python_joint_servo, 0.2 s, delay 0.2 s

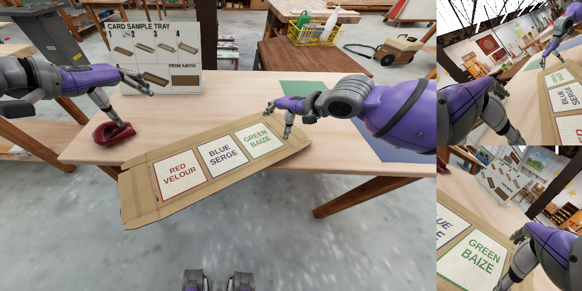R joints 107 61 -88 109 63 -42 28, 563 -184 912, 12 7 -99, 86 49 14, 96, tips 15 -12 123, 21 105 125, 4 102 126, -12 103 122. L joints 64 87 -27 129 85 -41 9, 471 230 1042, 28 -20 -94, -77 54 -34, 93, tips 15 8 124, 21 -99 126, 4 -102 126, -13 -102 122. Torso joints 398. Base. Camera 172 3 1271, 62 3 -79, 4 -100 0
right.servo_j([1.870, 1.073, -1.539, 1.902, 1.091, -0.738, 0.488])
right.gripper.move(0.096)
right.move_thumb(0.015, -0.012, 0.123)
right.move_index(0.021, 0.105, 0.125)
right.move_middle(0.004, 0.102, 0.126)
right.move_ring(-0.012, 0.103, 0.122)
left.servo_j([1.109, 1.512, -0.471, 2.256, 1.486, -0.717, 0.157])
left.gripper.move(0.093)
left.move_thumb(0.015, 0.008, 0.124)
left.move_index(0.021, -0.099, 0.126)
left.move_middle(0.004, -0.102, 0.126)
left.move_ring(-0.013, -0.102, 0.122)
torso.move(0.398)
base.move(0.000, 0.000, 0.000)

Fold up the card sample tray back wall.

right.servo_j([1.780, 1.222, -1.508, 2.089, 0.901, -0.643, 0.632])
right.gripper.move(0.073)
right.move_thumb(0.015, 0.006, 0.124)
right.move_index(0.021, 0.093, 0.125)
right.move_middle(0.004, 0.091, 0.125)
right.move_ring(-0.012, 0.092, 0.122)
left.servo_j([1.108, 1.514, -0.471, 2.258, 1.486, -0.715, 0.158])
left.move_index(0.021, -0.102, 0.125)
left.move_middle(0.004, -0.101, 0.125)
left.move_ring(-0.013, -0.103, 0.121)
